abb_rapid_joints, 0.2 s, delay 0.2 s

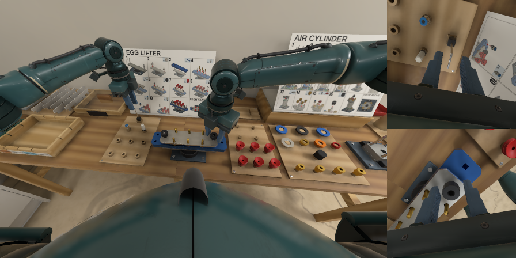R joints 104 28 -104 113 99 -79 -57, 385 -72 106, 0 -1 -100, -65 -76 0, 38. L joints 87 40 -83 75 86 -94 -60, 557 261 107, 0 0 -100, 100 -7 0, 29. Torso joints 318. Base. Head 0 49. Camera 107 0 455, 66 0 -75, 0 -100 0
T_ROB_R: MoveAbsJ [104.1,28.4,-104.0,112.9,98.6,-79.1,-57.0], vmax, fine, tool0;
T_ROB_R: g_MoveTo 37.5;
T_ROB_L: MoveAbsJ [86.7,40.4,-82.7,75.5,86.1,-94.1,-59.5], vmax, fine, tool0;
T_ROB_L: g_MoveTo 28.5;
Set_torso [318.3];
Set_base [0.0,0.0,0.0];
Set_head [-0.1,48.7];

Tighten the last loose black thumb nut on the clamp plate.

T_ROB_R: MoveAbsJ [104.2,28.3,-104.1,113.1,98.2,-79.0,-56.6], vmax, fine, tool0;
T_ROB_R: g_MoveTo 15.3;
